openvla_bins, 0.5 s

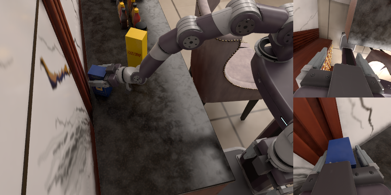R -225 -98 1048, -90 -2 43, 28 -79 55, 83. L 283 194 586, 0 57 82, -22 -80 56, 94. Camera 914, 0 -57 -82

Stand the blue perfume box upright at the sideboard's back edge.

128 128 128 128 129 128 203 128 128 128 128 128 128 255
